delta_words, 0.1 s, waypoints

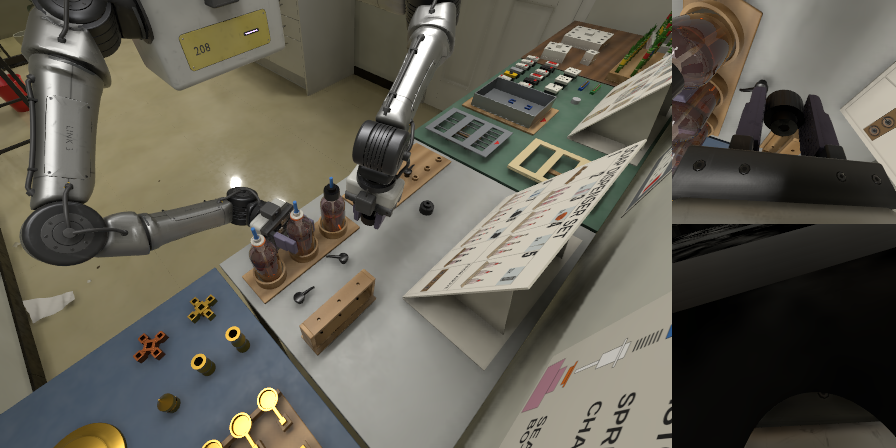R -97 540 404, 85 1 -52, 52 0 85, 56. L 54 479 407, -4 100 4, 87 6 -48, 34. Base. Camera 608, -3 78 63, 100 3 0

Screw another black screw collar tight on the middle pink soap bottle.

R right 0 tipright 1 close 10 L left 37 up 24 near 2 tipaway 2 ccw 34 tipright 2 close 10 B500500500
